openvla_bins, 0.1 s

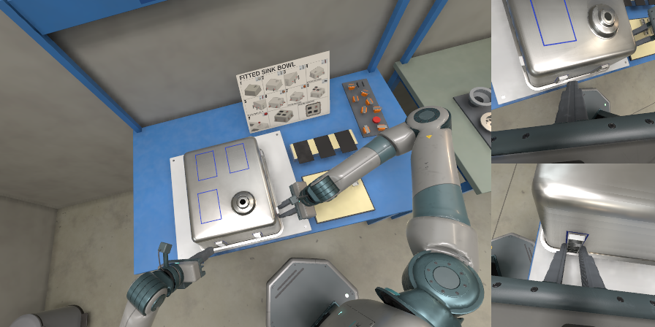R 146 196 942, -41 45 79, -20 -89 41, 25. L -122 298 780, 42 -3 91, 88 -23 -42, 0. Base. Camera 1018, -13 -39 -91

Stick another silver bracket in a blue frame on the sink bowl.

127 128 128 128 128 128 0 128 128 128 128 128 128 0 128 128 128
